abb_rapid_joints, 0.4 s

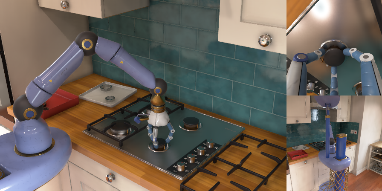R joints 25 43 -20 92 18 49 -75, 459 -319 26, 0 0 -100, 92 39 0, 55, tips 0 -35 147, 31 18 146, -32 18 147. Torso joints 596. Base. Camera -596 -1206 882, 67 61 -42, 66 -75 -3
MoveAbsJ [25.1,42.8,-19.6,91.6,18.0,48.8,-75.0], vmax, fine, tool0;
g_MoveTo 55.5;
Set_thumb [0.0,-35.1,146.9];
Set_index [30.6,17.8,146.4];
Set_middle [-31.7,18.4,146.8];
Set_torso [595.6];
Set_base [0.0,0.0,0.0];

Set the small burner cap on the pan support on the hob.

MoveAbsJ [24.7,40.8,-20.2,91.1,17.2,51.2,-74.4], vmax, fine, tool0;
g_MoveTo 38.4;
Set_thumb [0.0,-28.0,144.9];
Set_index [24.0,13.7,144.4];
Set_middle [-23.6,13.3,144.8];
Set_base [0.0,0.1,0.0];
